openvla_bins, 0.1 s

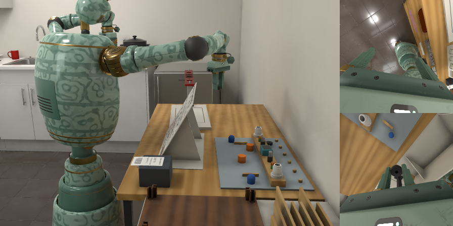R 222 -123 1621, 1 96 28, -73 20 -65, 29. L -348 -339 2006, 2 96 28, 71 19 -68, 110. Base. Camera 609, -2 -96 -28

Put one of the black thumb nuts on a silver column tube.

119 117 140 128 124 126 0 128 128 128 128 128 128 255 128 128 128
